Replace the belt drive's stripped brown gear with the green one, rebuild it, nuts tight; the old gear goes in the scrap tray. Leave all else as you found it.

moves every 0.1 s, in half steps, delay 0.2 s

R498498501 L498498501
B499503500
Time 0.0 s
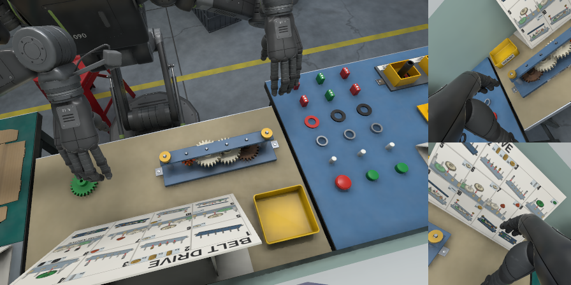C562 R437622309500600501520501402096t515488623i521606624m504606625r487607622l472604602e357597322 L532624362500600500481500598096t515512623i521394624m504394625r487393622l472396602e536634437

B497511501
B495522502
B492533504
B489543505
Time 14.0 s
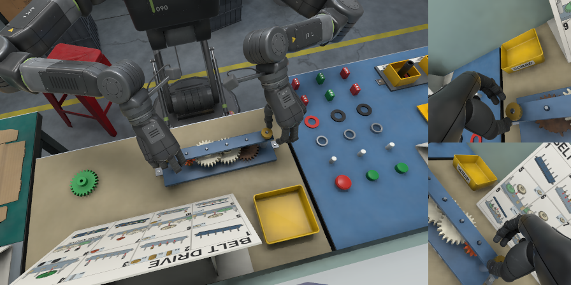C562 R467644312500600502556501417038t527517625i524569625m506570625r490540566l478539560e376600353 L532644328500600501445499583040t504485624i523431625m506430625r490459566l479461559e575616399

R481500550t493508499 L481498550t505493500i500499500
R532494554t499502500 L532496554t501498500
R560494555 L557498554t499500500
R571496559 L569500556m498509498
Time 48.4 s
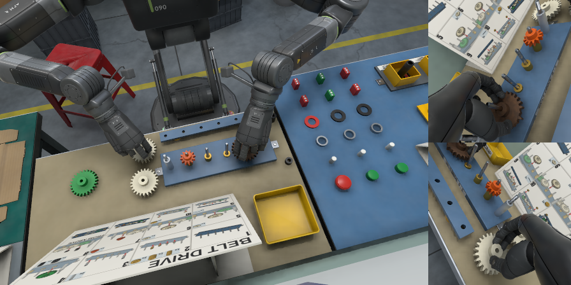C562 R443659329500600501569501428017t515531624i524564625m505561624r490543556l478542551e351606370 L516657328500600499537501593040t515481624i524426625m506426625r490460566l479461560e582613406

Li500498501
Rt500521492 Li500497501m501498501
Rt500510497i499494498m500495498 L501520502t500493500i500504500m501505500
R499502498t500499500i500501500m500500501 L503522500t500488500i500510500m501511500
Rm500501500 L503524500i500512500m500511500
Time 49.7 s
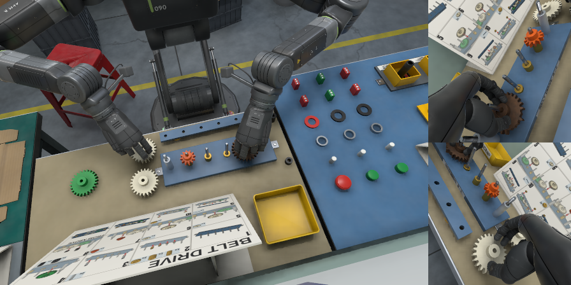C562 R442654328500600501568501427041t515518624i524576625m506573625r490541560l479540554e351605371 L516657328500600500537500593019t515472624i523439625m506437625r490460566l479461559e582613406

R418480457500528500500m500501500 L501382502t502477492i498511496m500514494r500500497
R412492455500532500500 L511398481499498498500t501477492r500500497l501499497
R409496449500532500500i500499500r500500501 L527440446500494500500t500477492r500500497e482468474
R410498446500530500500r500500501 L539484416501492502500r500500497l500500498e474486467
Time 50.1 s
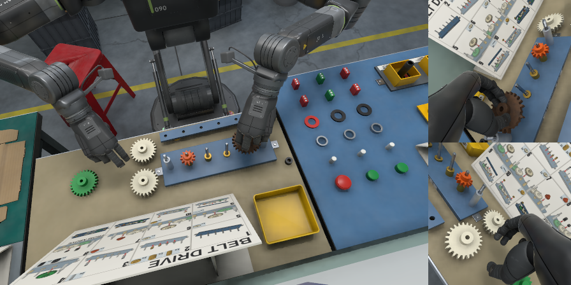C562 R427650319500600501555501417040t515520624i524574625m506574625r490540565l478539559e344603378 L517640327501600500536500593017t516470624i523439625m507438625r490460562l479461556e581606404

R414500451500532500500 L546506406500490500500r500500497l500500498e467498465
R420504459498530501500 L548514405499488498500e462504461
R426512464498522501500 L549516404497488500500e457504458
R448522475 L549518404497488500500i499509497r499499498l500499498e449504454
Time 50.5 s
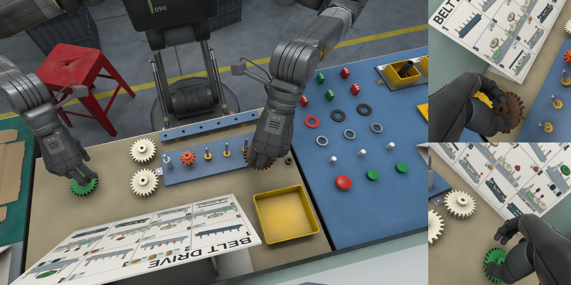C562 R409650309501600501537500407040t515520624i524574625m506574625r490540566l478539559e340602383 L525639309500600501530499595017t515471624i523440624m507438625r491460559l479460553e575604397

R477526487 L549518404497486500500e439502451
R497522500 L544522410497488500500e431502447
R502512503 L538532422497492500500r500498499l500499499e429504451
L527532446499496498500
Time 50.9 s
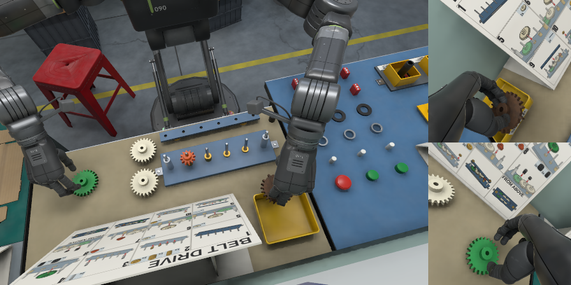C562 R402655305501600501532500405040t515520624i524574625m506574625r490540566l478539559e339603385 L534643290500600500522500598017t515471624i524440624m507438625r490459557l479459551e564605388

L513524475
L504512495
L502504503
L501500504
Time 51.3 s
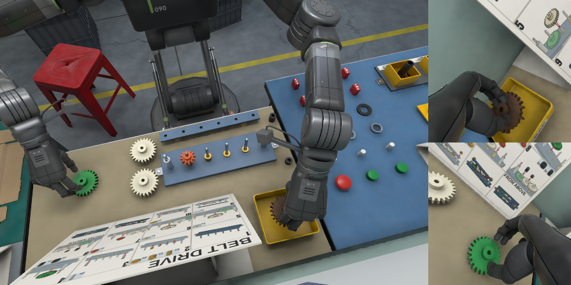C562 R402656305500600501532500405040t515520624i524574625m506574625r490540566l478539559e339603385 L538649282500600500520499598017t515471624i524440624m507438625r490458556l478458551e556606383

hold
hold
hold
hold
R504498502 L501498504
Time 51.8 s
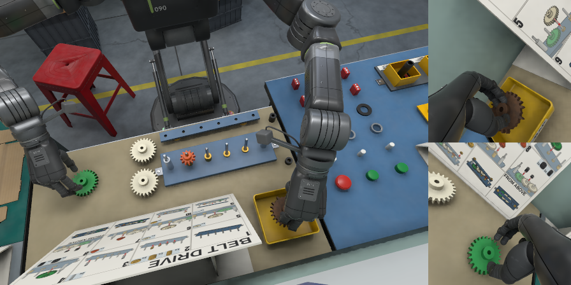C562 R402656305500600501532500405040t515520624i524574625m506574625r490540566l478539559e339603385 L538649283501600500520500598017t515471624i524440624m507438625r490458556l478458551e556606383

R505498504
hold
hold
hold
R504508502 L501502502
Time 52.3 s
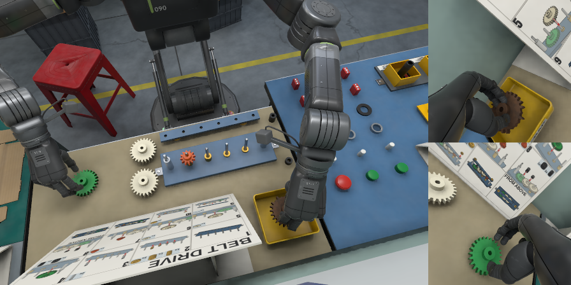C562 R403656306500600500532500405040t515520624i524574625m506574625r490540566l478539559e339603385 L538649283501600500520500598017t515471624i524440624m507438625r490458556l478458551e556606383

R505520504 L502512499
R505532504 L500538500
R501534502500502500500 L500558503
R501524502 L501558504
L502542503
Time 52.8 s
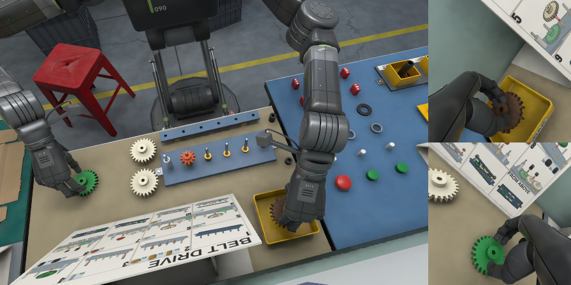C562 R404661306500600501532500405040t515520624i524574625m506574625r490540566l478539559e340605384 L538654282501600500520500598017t515471624i524440624m507438625r490458556l478458551e555610383

L502520503
Rt500500501 L501508502
Lm499514493r500499500
hold
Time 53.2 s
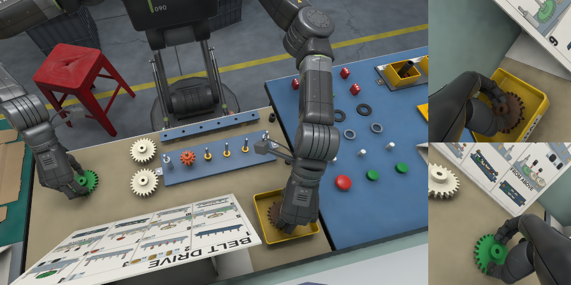C562 R403662306501600500532500405039t515520624i524574625m506574625r490540566l478539559e340605384 L538661283501600500520500598017t515470624i524440625m507437625r490458556l478458551e555612383

hold
L501500502
hold
hold
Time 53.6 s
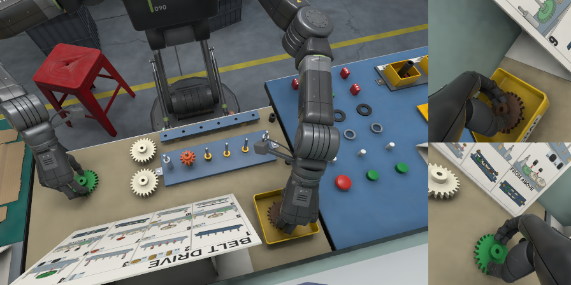C562 R404662306501600501532501405039t515520625i524574625m506574625r490540566l478539559e340605384 L538661283501600500520500598017t515470624i524440624m507438625r490457556l478458551e554612383

hold
L501498502
hold
Rt501499500
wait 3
Rm501500500
hold
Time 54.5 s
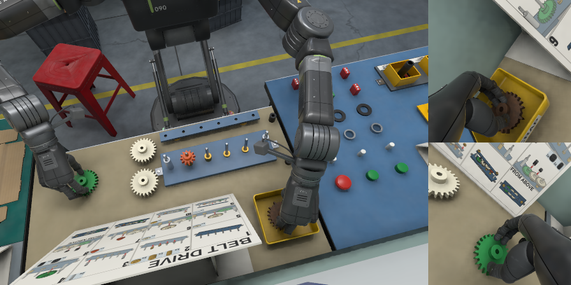C562 R404662306501600501532500405039t515520624i524573625m507574625r490540566l478539559e340605384 L538661282501600500520500598017t515470624i524440624m507438625r490457556l478459551e555612383

Rt501502500i500498500m500498500 Lt501481494i499507498m499512495
R500506503t500508500i500492500m500492500 L501500502t500493498i499502499m500505498
R498508501t500512500i500488500m499488500 L501502502t500501500i500499500m500499500
Rt500512500i500488500m500489500 L501504502t500501500i500499500m500499500
Rt500513499i500494500m500495500 L501504502t500502500i500498500m500499500
Rt500508499i499500500m500500499 Lt500502500i500498500m500498500
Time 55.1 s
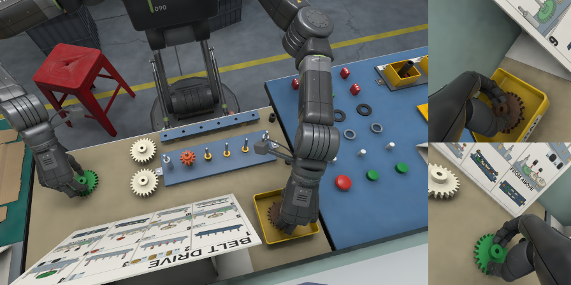C562 R403662306501600501532501405024t515524625i524564626m506564626r490540566l478539559e340605384 L538661283501600500520500598020t515472624i524438625m507436625r490457556l478458551e554612383

Rt500507499 L501500502t500505500i500495500m500494500r500500501l500500501
Rt501510497i499493498m500495498r500500499 L501474502t500508500i500493500m500492500r500502503l500501503
R500508500t502519494i499488496m500490497r500500497l501501498 L502444506t500508500m500492500r500503504l501503504
R500500500t503528490i498484495m499486495 L501430534498502501500t500503500i500496500m500497500r500502506l501502505
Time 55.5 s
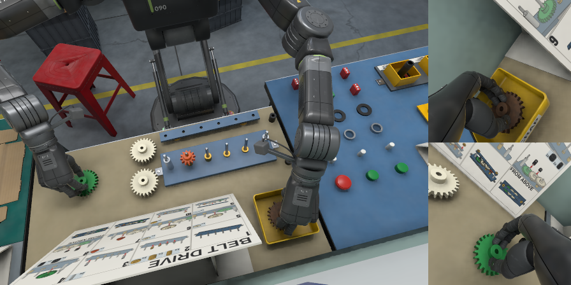C562 R403662306501600501532501405021t515527625i523564626m506564625r490540566l478539559e340605384 L538661283501600500520500598026t515474624i524434625m507432625r490457557l478459551e554612383

R500490503i498487495m499489495r500500497l501501497 L500440571498506501500t500499500r500501504l500501503
R500460503498498501500m499490496r500500497 L503454604500508500500m500502500l500500502
R501420504497496500500l500500498 L503462622501512502500r500500502l500500502e597492582
R515394509499494498500r500500497l500500498 L504470629501512502500r500500502e588492586
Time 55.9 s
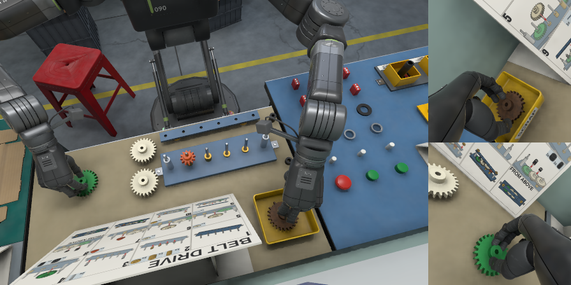C562 R403660305500600501532501405017t515529624i524560625m506560625r490540562l479540556e340605384 L538648294501600499523501597035t515478624i524429625m507428625r490460563l478461556e569609392

R533392513500492500500 L503474627501512502500r500500502e575492583
R561412513501488502500m500489495r500501497l500501498 L500476627503512500500r500500502l501500502
R586436516500486500500 L499476625503512500500
R604462520500484500500t503525491i497487495r500501498l500501498 L499476625503512500500
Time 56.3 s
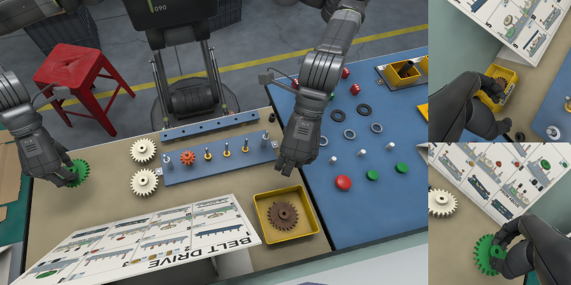C562 R409640307500600501537500407016t514530624i525561625m506561625r490540559l479540554e341601382 L538643319501600499531501595034t515478624i524429625m507429625r490460565l479461558e585608409

R614482523500484500500 L500478627501512502500
R614492523500486500500r499501498l500501498e559492439 L502492623501514502500
R614494523500486500500e563490441 L504514619503514500500
R611494522500486500500e567492443 L503548592504512502500
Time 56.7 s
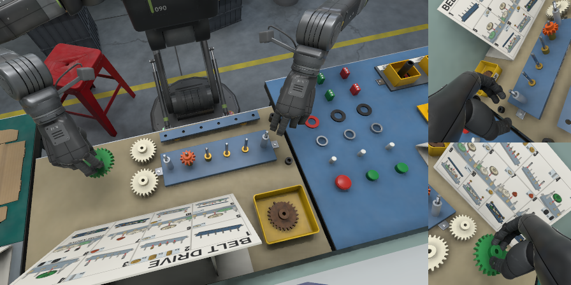C562 R428636310500600501546501411016t514530624i525561625m506561625r490541557l478541552e348600373 L538639340501600498537501593034t515478624i524429625m507429625r490460566l479461560e592607422

R610498524500486500500e571496445 L500580556504510502500
R610498521499488498500 L500580523
R613494521499486498500 L498554507
R612494524500486500500 L498526501
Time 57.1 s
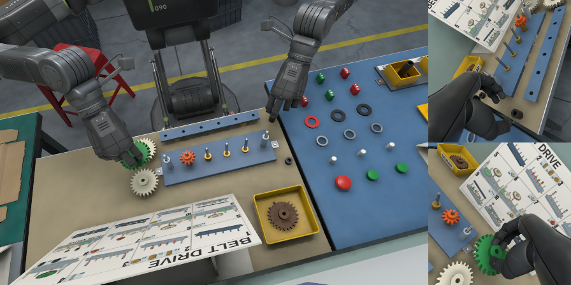C562 R453635315500600501555501416016t514530624i525561625m506561625r490542556l478542551e365598360 L539652355500600500544500590034t515478624i524429625m507429625r490460566l479461560e597609439

R612496527500486500500
R611498528499488498500
R611498528499488498500
R611496528499486498500
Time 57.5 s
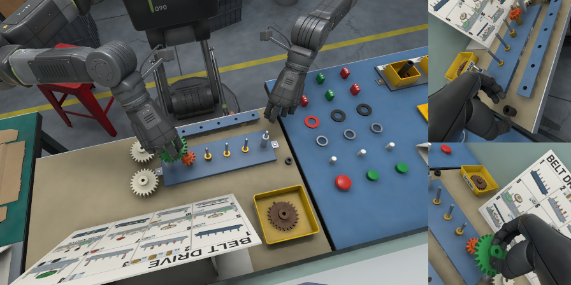C562 R475635320500600501562501422016t514530624i525561625m506561625r490542556l478542551e382597351 L539655355500600500545500590034t515478624i524429625m507429625r490460566l479461560e597610440

R612498527500486500500
R612500524500484500500
R611500522499480498500
R602506520499484498500
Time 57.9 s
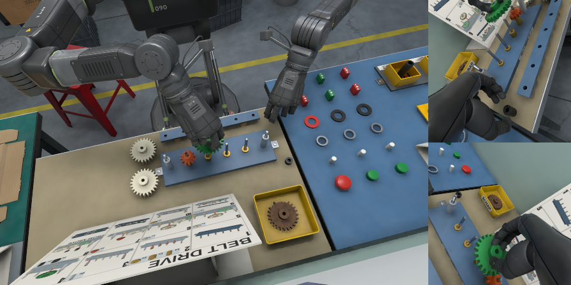C562 R498635325499600501570501428016t514530624i525561625m506561625r490542556l478542551e403597347 L539655355500600500544500590034t515478624i524429625m507429625r490460566l479461560e597610439

R588514518
R558524513499498498500
R525530506
R501524502
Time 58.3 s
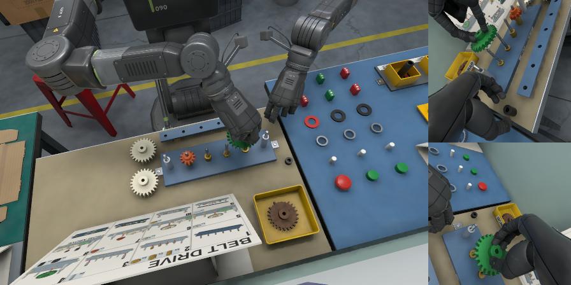C562 R515637328499600501575501434016t514530624i525561625m506561625r490542556l478542551e416597347 L539655355500600500544500590034t515478624i524429625m507429625r490460566l479461560e597610439

hold
hold
hold
hold
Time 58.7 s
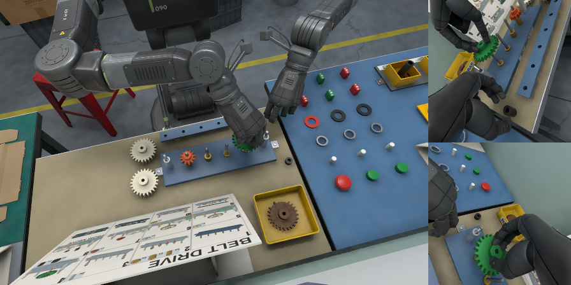C562 R517641328500600500575500434016t514530624i525561625m506561625r490542556l478542551e419599347 L538655355500600500545500590034t515478624i524429625m507429625r490460566l479461560e597610439

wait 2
R496498501 L496498501
hold
R496498501t504524491i497486495r500501500
R496496501 L497496500
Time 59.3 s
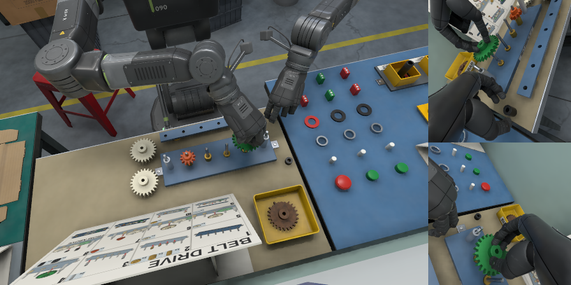C562 R517641328500600500575500434016t514530624i525561625m506561625r490542556l478542551e419599347 L538655355500600500544500590034t515478624i524429625m507429625r490460566l479461560e597610439

hold
hold
L498506501
R500498503 L498516501
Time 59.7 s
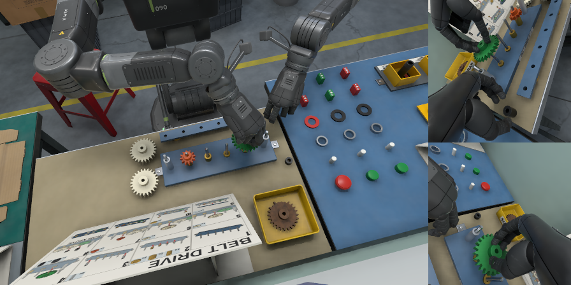C562 R516641328500600500575500434016t515530624i525561625m506561625r490543556l478542551e419599347 L538655355500600500544500590034t515478624i524429625m507429625r490460566l479461560e597610439

R500500503 L498528501
R497506502 L498534501
R497510502 L498528501
R498514501 L498514501
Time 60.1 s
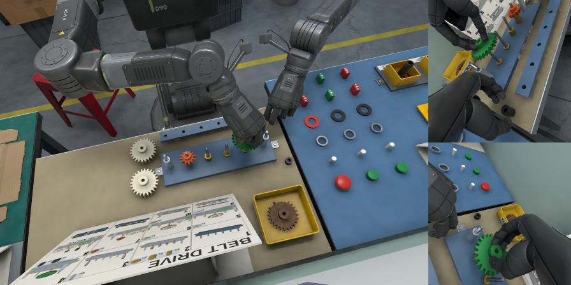C562 R517641328500600500575500434016t515530624i525561625m506561625r490543556l478542551e419599347 L538658355500600500545500590034t515478624i524429625m507429625r490460566l479461560e597611439

R498512501
R498506501
hold
hold
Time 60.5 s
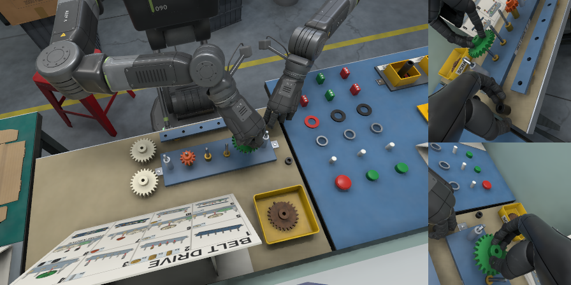C562 R517644328500600500575500434016t516530624i525561625m506561625r490543556l478542551e419601347 L539662355500600500545500590034t515478624i524429625m507429625r490460566l479461560e596612439

R498522501 Lt500497500i499502500m500504500
R498546501 L497496502t500491500i499508500m500509500
R497556502t502523492m500490495 Lt500489500i500510500m500512500
R497544502 Lt500490500i500510500m500510500
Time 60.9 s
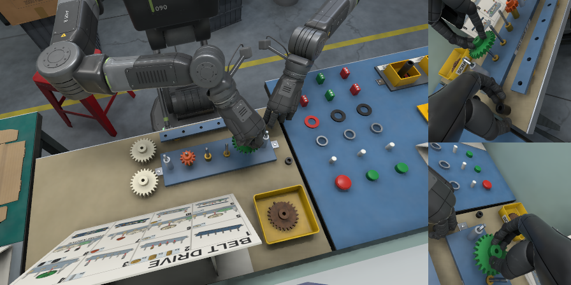C562 R517645328500600500575500434016t516530624i525561625m506561625r490543556l478542551e419602347 L538662355500600500545500590033t515477624i524430625m507430625r490460566l479461560e596612439

R497534502 Lt500495500i500503500m500505500
R498524501 L497498502t500503500i500504500m499500499
R498512501 Lt500496499i500501500m499504498
Rt503522493i496486495m499490496 Lt501487496i499505499m499508497r500500498l500500498
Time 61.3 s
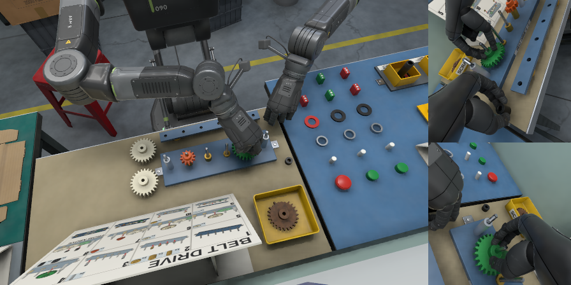C562 R517656328500600500575500434016t515530624i525561625m506561625r490543556l478542551e419607348 L538662355500600500544500590014t516469625i524440625m507439626r490460566l479461560e596612439

Lt502478493i498507497m500511496r500500497l500500497
Lt501478492i498509496m500511495
Lt501479492i498509496m499512494r500500497l501500497
Lt500486495i499506498m499509496r500500497
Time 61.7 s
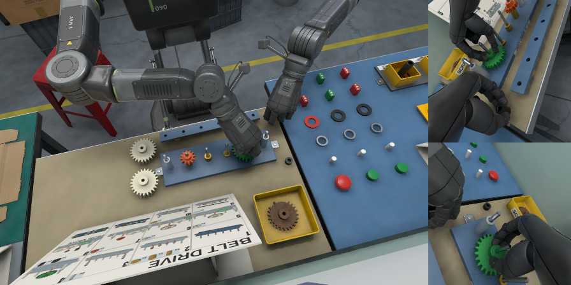C562 R517657328500600500575500434016t515529624i524560625m506560625r490543556l478542551e419608348 L538662355500600500544500590011t516467624i523442625m506440626r490460564l479461557e596612439

Rt501512497i498493498m500495498 Lt500486496i499505499l501499498
Rt500501500i501500500m500499500 Lt500487496m500509497r500500497l500500498
Rt500499500i500501500m500501500 Ll500500498
Rt500499500i500502500m500502500
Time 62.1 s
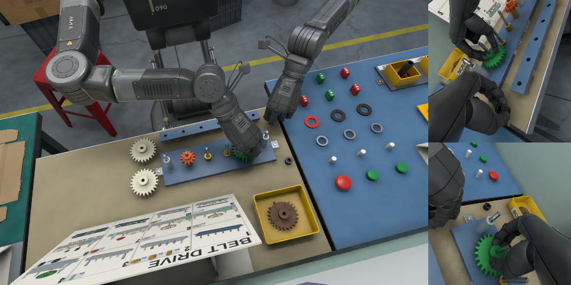C562 R517657328500600500575500434017t515529624i524561625m505560625r490543556l478542551e419608348 L538662355500600500544500590011t516467624i523442625m506440625r490460561l479461555e596612439

R497502502t500498500i499502500m500503500 Lt499487496r500499498l500499498
Rt500498500i500503500m500503500 Lm500508496
R497488502t500492500i500510500m500509500r500500503l501498502 L498492501i500505498
R497466500t500489499i500514499m501510500r500499504l500499503 L498484501r499499499l500499499
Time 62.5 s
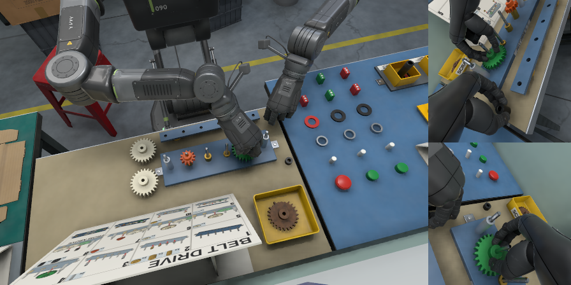C562 R517657328500600500575500434021t515527625i524563625m505563625r490543556l478542551e419608348 L538662355500600500545500590011t516467624i523442625m506441626r491460559l479461553e596612439

R499438498t500492500i499510500r500498507l501498506 L496462498
R498420501t500498500i499503500l500500504 L491436492499498498500
R477424503t500502500r500500503l500499502 L480420478i499504499r500499499l500499499e497478467
R436446502r500500502l500500502 L468420462500496500500e487478441
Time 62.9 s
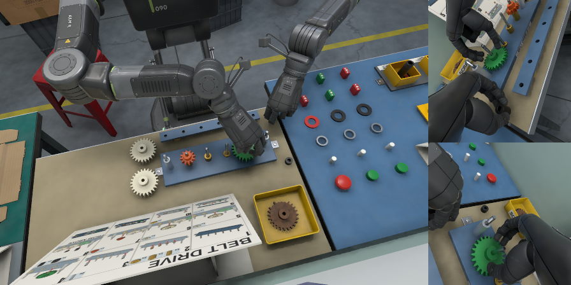C562 R517649328500600500575500433042t515517624i524576625m506573625r490541562l479540556e419602347 L538658355500600500544500590011t515467624i524442625m507440626r490459557l478459551e597611438

R400472499502502499500i500499500r500500502 L454432447500494500500e479484420
R386490500503504500500 L441442434500494500500e469490408
R384498504501504502500r500500502l500500501 L436454431499494498500e461490404
R385500506500504500500 L439460431499492498500
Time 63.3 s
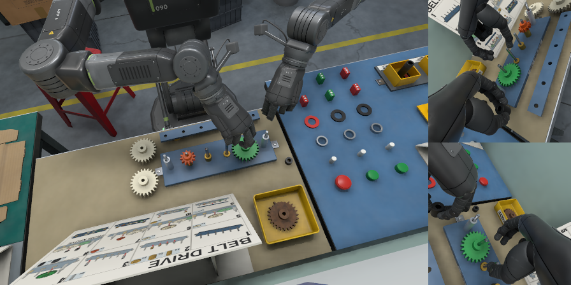C562 R504640328500600500574500433040t515519624i524574625m506574625r490541565l478540558e403600347 L531643346500600500542500591011t515467624i524442625m507440626r490458556l478458550e593607424

R385504506500504500500 L444474437500492500500
R383504502501504502500 L449486441
R383502502501504502500l501499501 L461504457r500499500
R381500504 L478520479
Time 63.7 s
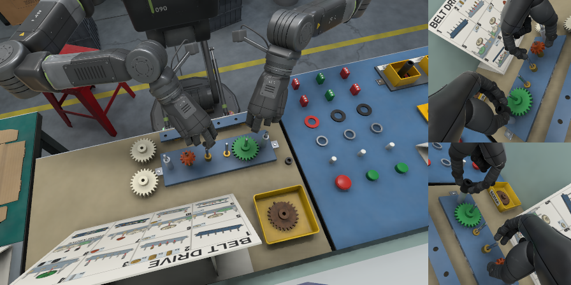C562 R481641329501600500572500431039t515519624i524574625m506574625r490541566l478540559e381601351 L520637333500600500537500593011t515467624i524442625m507440626r490458556l478458550e584605407

R382502505500504500500 L493522498
R387506504500504500500e401498565 L500512503t500487496
R398520503501504502500
R417540501
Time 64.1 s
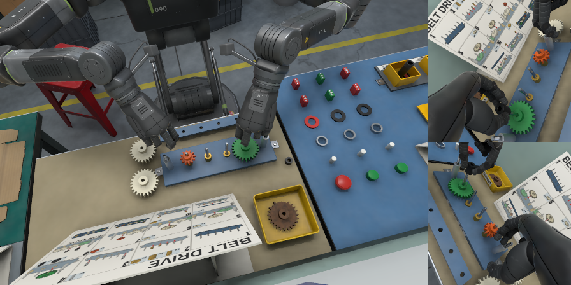C562 R458642329501600500570500429039t515519624i524574625m506574625r490541566l479539560e360601362 L516640328500600500537500593011t515467624i524442625m507440626r490457556l478458550e581607405

R446550502501502502500 L501500502500498500500
R473544501
R496524501 L500498503
R501510502
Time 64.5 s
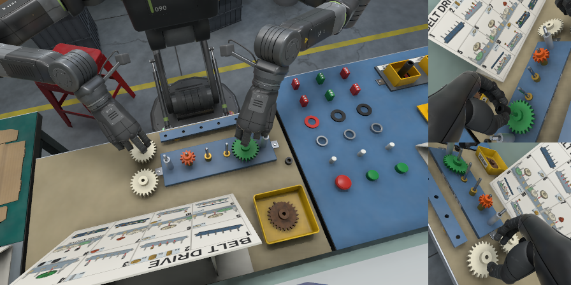C562 R443650329500600501569501428039t515519624i524574625m506574625r490541566l479539560e350604371 L516640328500600500536500593011t515467624i524442625m507440626r490457556l478458550e581607405

hold
hold
hold
hold
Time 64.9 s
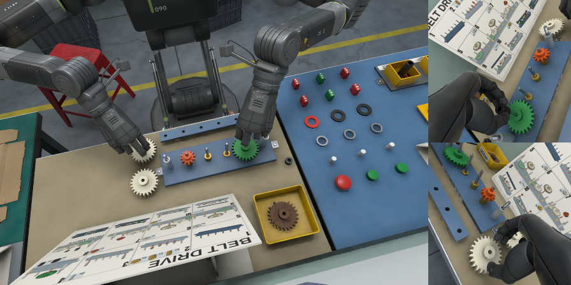C562 R442652329500600501569501428039t515519624i524574625m506574625r490541566l479539560e351605371 L516640328500600500536500593011t515467624i524442625m507440626r490457556l478458550e581607405

L501498502
R504496502 L502498503
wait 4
R500502500 L500500500
R502504499 L499502498
R502506499 L499506498
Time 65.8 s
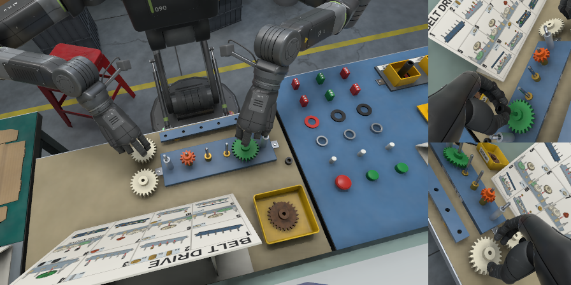C562 R443652329500600501569501428039t515519624i524574625m506574625r490541566l479539560e351605370 L516640328500600500536500593011t515467624i524442625m507440626r490457556l478458550e582607405

R503506500 L498508501
R501506502 L500510503
R501506502 L500510503
R500506500 L501510502
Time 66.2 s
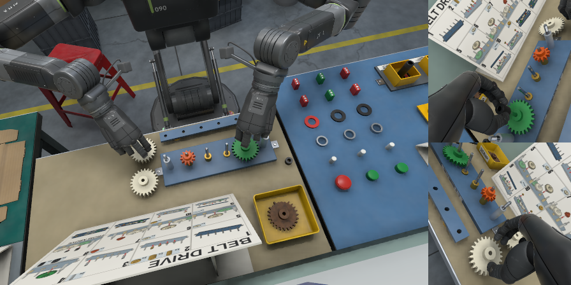C562 R443653328500600501569501428039t515519624i524574625m506574625r490541566l479539560e351605370 L516642328500600500536500593011t515467624i524442625m507440626r490457556l478458550e581608405

R501506502 L500510500
R500506503 L500508503
R500506503 L500508503
R500506503 L500510503
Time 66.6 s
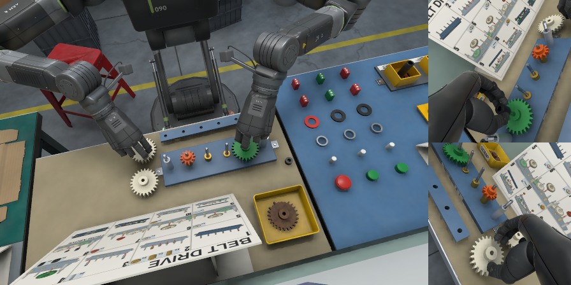C562 R443655328500600501569501428039t515519624i524574625m506574625r490541566l479539560e351606370 L516644328500600500536500593011t515468624i524442625m507440626r490457556l478458550e581609405

R501506502 L500510503
R501506502 L500510503
R500506503 L500508503
R500504503 L501510502
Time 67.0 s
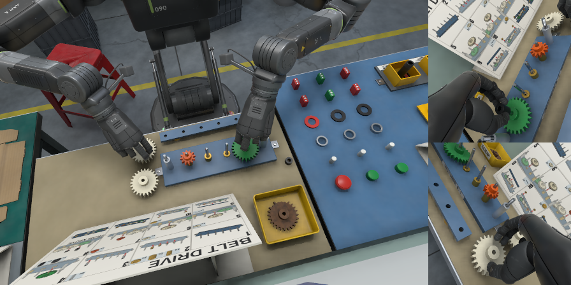C562 R443657328500600501569501428039t515519624i524574625m506574625r490541566l479539560e351607370 L516647328500600500536500593011t515467624i524442625m507440626r490457556l478458550e581611405

R500504503 L501510502
R501504502 L500512500
R501506502 L500510500
R500504500 L498510501
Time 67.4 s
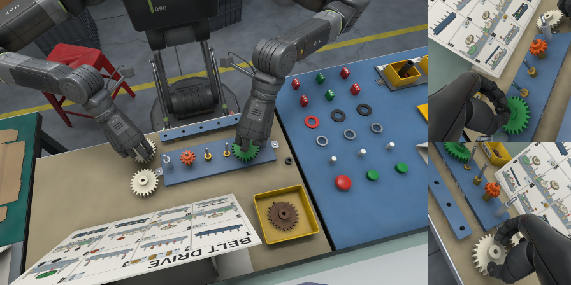C562 R443658329500600501569501428039t515519624i524574625m506574625r490541566l479539560e351607370 L516649328500600500536500593011t515467624i524442625m507440626r490457556l478458550e581612405

R498504501 L498510501
hold
hold
hold
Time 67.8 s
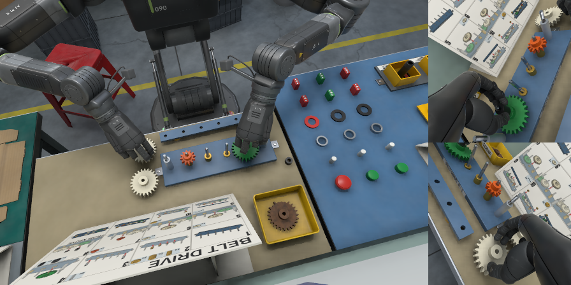C562 R443659329500600501569500428039t515520624i524574625m506574625r490541566l479539560e351608370 L516651328500600500536500593011t515468624i524442625m507440626r490457556l478458550e581613405

R498506501t500502500i500498500m500498500 Lt501490497i499503499m499506498
Rt500508500i500492500m500492500 Lt500497499i500501499m500502499
R498508501t500511500i500489500m500489500 Lt500501500i500499500m500499500
Rt500512500i500488500m500489500 Lt500501500i500499500
Rt500512500i500495500m500495500 Lt500501500i500498500m500498500
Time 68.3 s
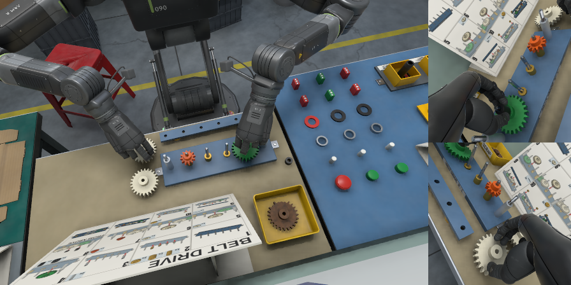C562 R443659328500600501569500428037t515520624i524572625m506571625r490541566l479539560e351608370 L516652328500600500536500593012t515468624i523442625m506440626r490457556l478458550e581613405

Rt500506500i499500500m500499500 L501492502t500502500i500497500m500498500
Rt500507500i500501500m500501500 L501464502t500505500i500493501m500493500r500501501l500501501
R498508501t501507498i500496499m500497499 L507436499t500509500i500489501m500490500r500502504l501503503e503464498
R498500501t502517495i499491498m499492497r500500497l500501498 L535430490500498500500t500506500l500501504
